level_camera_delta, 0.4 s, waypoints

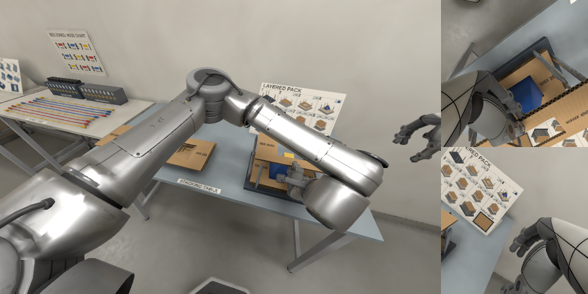R 547 289 319, 1 100 8, 33 -8 94, 56, tips 13 15 134, 26 87 135, 7 87 135, -11 43 71. L 246 382 323, 28 8 96, -3 -100 10, 2, tips 16 -37 134, 26 -54 135, 7 -55 135, -11 -46 60. Base. Head 14 41. Camera 553, 0 66 75, 100 0 0

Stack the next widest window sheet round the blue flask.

R500500500500500500501t500500500i500500500m500499500r500500500 L500563500496500501498t499477492i497509496m499507497r500501501 B500500500 E499500
